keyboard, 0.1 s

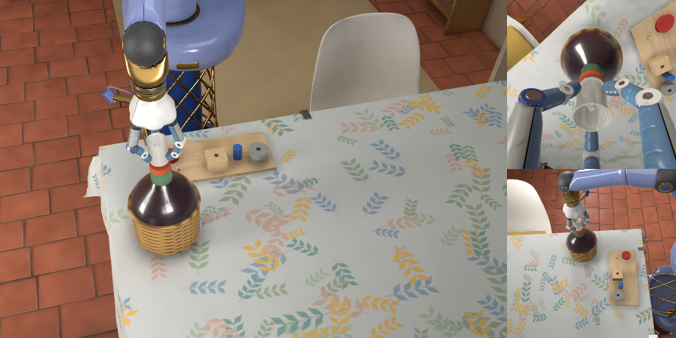R -165 820 834, 0 100 0, 75 0 66, 33, tips 0 -23 146, 21 12 146, -22 13 146. Camera 1084, 2 72 69, 100 -3 0

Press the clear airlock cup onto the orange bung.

> d1 f3 x15
